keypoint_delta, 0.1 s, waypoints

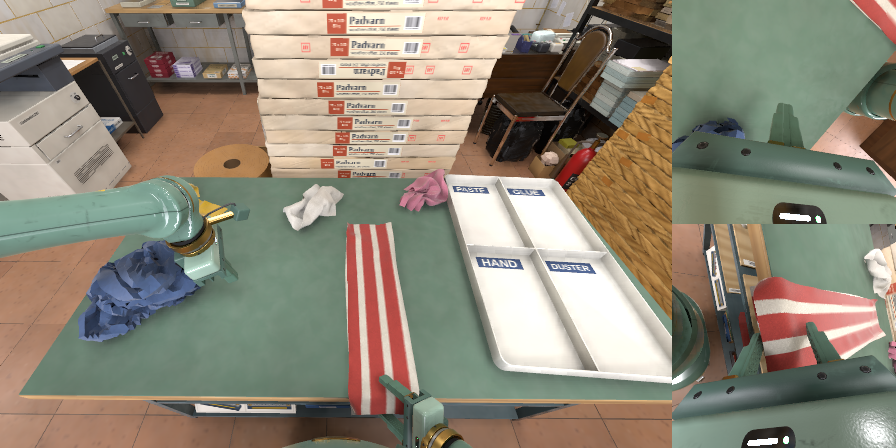R 100 640 109, -49 61 62, 0 -71 70, 60. L -210 475 290, 17 98 6, 33 0 -94, 0. Base. Head 0 48. Camera 1458, 0 74 67, 100 0 0

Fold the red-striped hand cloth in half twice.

R500494496500494508500508494 L502500501496500498496500498 B500500500 E496500
